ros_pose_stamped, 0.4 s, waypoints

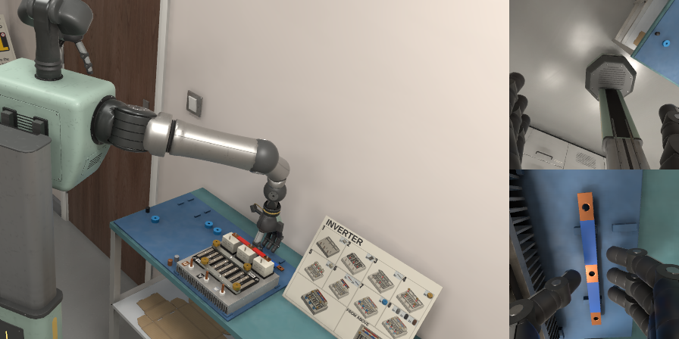R 467 -548 53, -1 0 -100, 90 -43 -1, 25, tips 0 -22 145, 23 21 147, 0 20 147, -23 20 147. L 439 209 547, 0 0 -100, 0 -100 0, 126, tips 0 76 145, 23 -74 147, 0 -74 147, -23 -74 147. Base. Camera -1084 -878 1239, 84 22 -49, 33 -93 14
right_pose: {position: {x: 0.4668, y: -0.5484, z: 0.0530}, orientation: {x: -0.845, y: -0.535, z: 0.004, w: 0.000}}
right_gripper: {position: 0.0250}
right_thumb: {thumb_x: 0.0000, thumb_y: -0.0223, thumb_z: 0.1452}
right_index: {index_x: 0.0230, index_y: 0.0210, index_z: 0.1471}
right_middle: {middle_x: 0.0000, middle_y: 0.0204, middle_z: 0.1470}
right_ring: {ring_x: -0.0230, ring_y: 0.0204, ring_z: 0.1470}
left_pose: {position: {x: 0.4386, y: 0.2088, z: 0.5467}, orientation: {x: -1.000, y: 0.000, z: 0.001, w: 0.000}}
left_gripper: {position: 0.1261}
left_thumb: {thumb_x: 0.0000, thumb_y: 0.0757, thumb_z: 0.1449}
left_index: {index_x: 0.0230, index_y: -0.0741, index_z: 0.1465}
left_middle: {middle_x: 0.0000, middle_y: -0.0741, middle_z: 0.1465}
left_ring: {ring_x: -0.0230, ring_y: -0.0741, ring_z: 0.1465}
base: {forward: 0.0000, left: 0.0000, turn_left: 0.000}

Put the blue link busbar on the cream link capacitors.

right_pose: {position: {x: 0.4651, y: -0.5447, z: 0.0267}, orientation: {x: -0.847, y: -0.531, z: 0.004, w: 0.000}}
right_gripper: {position: 0.0251}
right_thumb: {thumb_x: 0.0000, thumb_y: -0.0224, thumb_z: 0.1451}
right_index: {index_x: 0.0230, index_y: 0.0211, index_z: 0.1470}
right_middle: {middle_x: 0.0000, middle_y: 0.0205, middle_z: 0.1470}
right_ring: {ring_x: -0.0230, ring_y: 0.0205, ring_z: 0.1470}
left_pose: {position: {x: 0.4380, y: 0.2088, z: 0.5469}, orientation: {x: -1.000, y: 0.000, z: 0.001, w: 0.000}}
